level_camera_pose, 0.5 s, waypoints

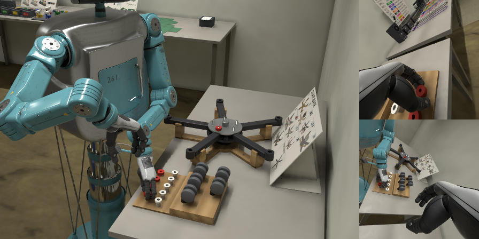R -130 572 908, 0 100 0, 78 0 62, 46, tips 15 16 125, 23 77 125, 6 77 126. L -101 922 1205, 0 100 0, -45 0 90, 32, tips 15 -23 124, 24 -69 126, 7 -70 125. Base. Camera 941, 1 46 89, 100 -2 0
R468643477500600500578500562046t500500500i500500500m500500500 L475731551500600500455500590032t500500500i500500500m500500500 B500500500

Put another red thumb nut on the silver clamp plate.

L475731551500600500455500590007t500494500i500511500m500511500
